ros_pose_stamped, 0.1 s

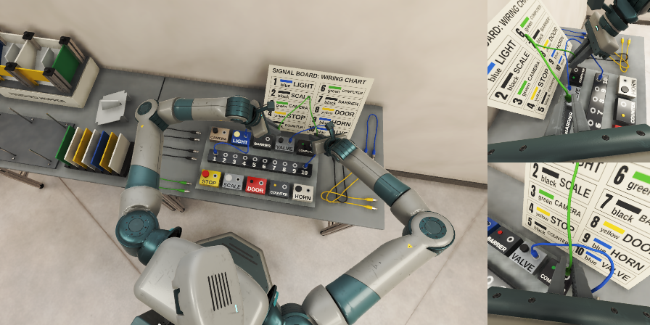R 743 -59 100, 44 44 -79, 71 -71 0, 12. L 640 83 204, 40 -41 -82, -71 -70 0, 13. Base. Camera 150 -52 1157, 30 17 -94, 50 -87 0
right_pose: {position: {x: 0.7434, y: -0.0588, z: 0.1003}, orientation: {x: -0.873, y: -0.361, z: -0.302, w: 0.125}}
right_gripper: {position: 0.0125}
left_pose: {position: {x: 0.6396, y: 0.0826, z: 0.2043}, orientation: {x: 0.879, y: -0.369, z: 0.277, w: 0.116}}
left_gripper: {position: 0.0125}
base: {forward: 0.0000, left: 0.0000, turn_left: 0.000}

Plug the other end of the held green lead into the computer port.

right_pose: {position: {x: 0.7436, y: -0.0587, z: 0.0989}, orientation: {x: -0.873, y: -0.361, z: -0.302, w: 0.126}}
right_gripper: {position: 0.0004}
left_pose: {position: {x: 0.6397, y: 0.0822, z: 0.2042}, orientation: {x: 0.881, y: -0.366, z: 0.276, w: 0.116}}
left_gripper: {position: 0.0004}
base: {forward: 0.0001, left: 0.0001, turn_left: 0.000}
